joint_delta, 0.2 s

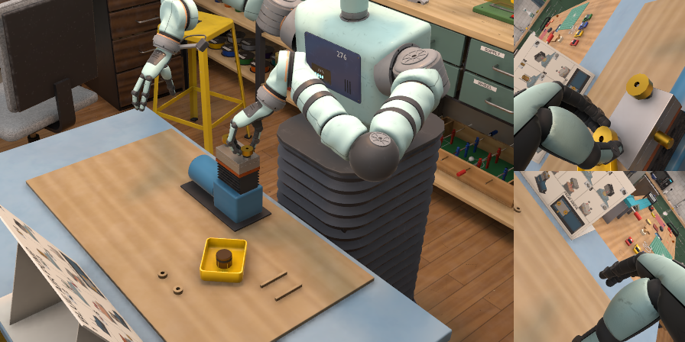R joints 107 85 -88 128 94 -72 85, 474 -209 1049, 0 0 -100, 99 17 0, 81, tips 12 -10 103, 18 89 104, 3 89 105. L joints 81 45 -57 134 96 -120 120, 400 35 1006, -1 0 -100, -95 32 1, 19, tips 15 -23 104, 17 -53 105, 4 -57 105. Torso joints 229. Base. Camera 1161 1010 1767, -53 -65 -55, -78 63 1

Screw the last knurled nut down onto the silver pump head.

R500500500499501501498500t500500500i500499500m500500500 L371506636474486657038484t498490497i500507498m500506498 B500500500
